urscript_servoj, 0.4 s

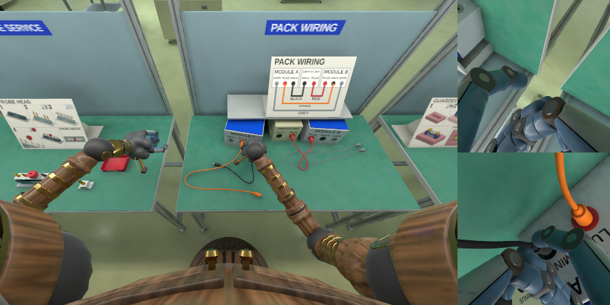R joints 65 17 -95 111 -10 -81 44, 678 -141 61, 60 -12 -79, 78 -15 61, 0, tips 0 35 114, 12 -2 178, 0 -8 139, -12 -2 178. L joints 97 64 -109 127 54 -46 5, 611 340 205, 62 -36 -70, -61 35 -72, 0, tips 0 -35 115, 25 0 179, 0 8 139, -25 0 179. Torso joints 496. Base. Head 0 56. Camera 106 2 878, 56 0 -83, 0 -100 0
servoj([1.1368, 0.2901, -1.6611, 1.9306, -0.1664, -1.4162, 0.7736]) # right
rq_move(255) # right
set_thumb([0.000, 0.035, 0.114]) # right
set_index([0.012, -0.002, 0.178]) # right
set_middle([0.000, -0.008, 0.139]) # right
set_ring([-0.012, -0.002, 0.178]) # right
servoj([1.6992, 1.1174, -1.9081, 2.2164, 0.9428, -0.7973, 0.0960]) # left
rq_move(255) # left
set_thumb([0.000, -0.035, 0.115]) # left
set_index([0.025, 0.000, 0.179]) # left
set_middle([0.000, 0.008, 0.139]) # left
set_ring([-0.025, 0.000, 0.179]) # left
set_torso([0.496])
set_base([0.000, 0.000, 0.0000])
set_head([0.0010, 0.9784])

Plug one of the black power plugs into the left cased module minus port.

servoj([1.1044, 0.2935, -1.6275, 1.9213, -0.1619, -1.4158, 0.7727]) # right
set_thumb([0.000, 0.034, 0.121]) # right
set_index([-0.003, -0.002, 0.169]) # right
set_middle([0.000, -0.016, 0.127]) # right
set_ring([0.003, -0.003, 0.169]) # right
servoj([1.6982, 1.1174, -1.9079, 2.2150, 0.9434, -0.7970, 0.0956]) # left
set_thumb([0.000, -0.034, 0.121]) # left
set_index([0.024, 0.000, 0.179]) # left
set_middle([0.000, 0.015, 0.127]) # left
set_ring([-0.025, 0.000, 0.180]) # left
set_base([0.000, 0.000, 0.0001])
